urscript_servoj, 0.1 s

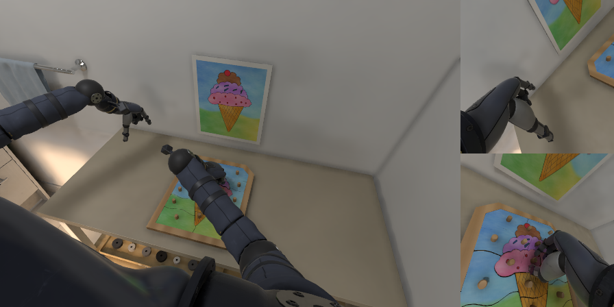R joints 32 0 -54 82 -11 -96 76, 536 0 31, -2 -2 -100, 89 -46 -1, 11, tips 15 28 124, 15 66 126, 7 43 74, -10 40 66, -21 39 60. L joints 50 50 -53 84 58 -56 13, 637 309 131, 0 0 -100, -97 26 0, 72, tips 15 12 123, 15 -106 124, 7 -44 74, -10 -40 66, -21 -39 59. Torso joints 757. Base. Camera 62 -170 656, 71 16 -68, 25 -97 4
servoj([0.5614, -0.0080, -0.9388, 1.4261, -0.1868, -1.6710, 1.3280]) # right
rq_move(225) # right
set_thumb([0.015, 0.028, 0.124]) # right
set_index([0.015, 0.066, 0.126]) # right
set_middle([0.007, 0.043, 0.074]) # right
set_ring([-0.010, 0.040, 0.066]) # right
set_little([-0.021, 0.039, 0.060]) # right
servoj([0.8807, 0.8704, -0.9221, 1.4643, 1.0039, -0.9695, 0.2229]) # left
rq_move(65) # left
set_thumb([0.015, 0.012, 0.123]) # left
set_index([0.015, -0.106, 0.124]) # left
set_middle([0.007, -0.044, 0.074]) # left
set_ring([-0.010, -0.040, 0.066]) # left
set_little([-0.021, -0.039, 0.059]) # left
set_torso([0.757])
set_base([0.000, 0.000, 0.0000])

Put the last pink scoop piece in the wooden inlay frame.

servoj([0.5625, -0.0060, -0.9363, 1.4389, -0.1857, -1.6821, 1.3232]) # right
set_thumb([0.016, 0.028, 0.124]) # right
set_index([0.015, 0.066, 0.125]) # right
set_base([0.000, 0.000, -0.0005])
